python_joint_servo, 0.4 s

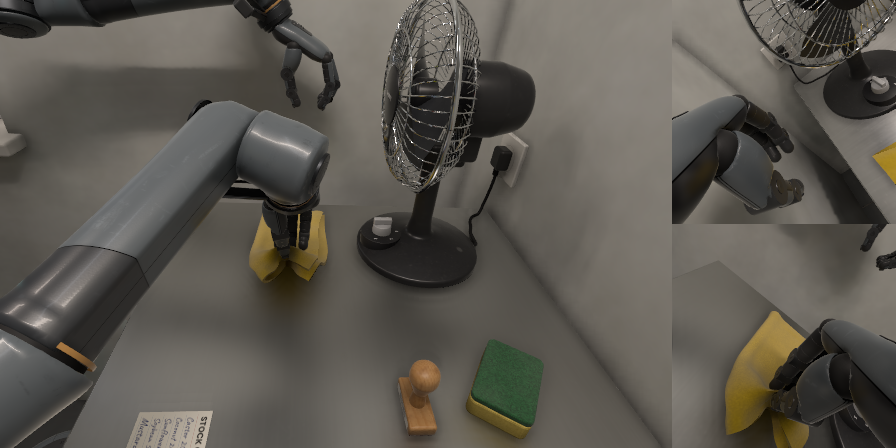R joints -4 51 4 120 70 -70 -24, 500 -320 61, 5 4 -100, 72 69 6, 0, tips 15 36 123, 24 51 125, 6 54 126, -13 48 121. L joints 84 3 -47 43 59 -64 5, 711 -159 201, 1 0 -100, -70 71 -1, 30, tips 17 -24 123, 26 -70 125, 6 -70 124, -15 -70 121. Torso joints 727. Camera 192 -670 403, 65 53 -55, 66 -75 6
right.servo_j([-0.063, 0.884, 0.067, 2.088, 1.223, -1.227, -0.421])
right.gripper.move(0.000)
right.move_thumb(0.015, 0.036, 0.123)
right.move_index(0.024, 0.051, 0.125)
right.move_middle(0.006, 0.054, 0.126)
right.move_ring(-0.013, 0.048, 0.121)
left.servo_j([1.461, 0.045, -0.813, 0.754, 1.024, -1.112, 0.095])
left.gripper.move(0.030)
left.move_thumb(0.017, -0.024, 0.123)
left.move_index(0.026, -0.070, 0.125)
left.move_middle(0.006, -0.070, 0.124)
left.move_ring(-0.015, -0.070, 0.121)
torso.move(0.727)

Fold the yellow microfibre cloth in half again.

right.servo_j([-0.031, 0.892, 0.060, 2.091, 1.227, -1.244, -0.394])
right.move_thumb(0.023, 0.077, 0.101)
right.move_index(0.022, 0.027, 0.113)
right.move_middle(0.006, 0.037, 0.117)
right.move_ring(-0.012, 0.048, 0.121)
left.servo_j([1.460, 0.046, -0.813, 0.755, 1.024, -1.112, 0.095])
left.move_thumb(0.017, -0.023, 0.123)
left.move_index(0.026, -0.071, 0.125)
left.move_middle(0.006, -0.071, 0.124)
left.move_ring(-0.015, -0.071, 0.121)
